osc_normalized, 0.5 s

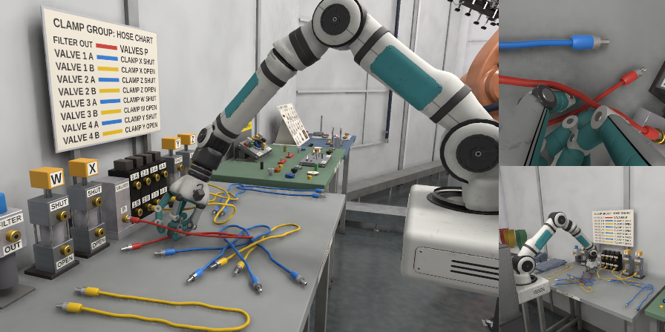R 697 82 26, 26 41 -88, 95 -27 15, 23, tips 0 -16 147, -20 7 93, 15 21 146, -9 13 147, 12 4 124. Base. Camera 159 806 393, 40 -89 -22, -91 -41 1

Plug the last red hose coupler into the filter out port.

[-0.014, -0.034, 0.108, 0.000, 0.000, 0.000, 0.71, 0.000, 0.000, 0.000, 0.000, 0.000, 0.000, 0.000, 0.000, 0.000, 0.000, 0.000, 0.000, 0.000, 0.000, 0.000, 0.000, 0.000, 0.000]
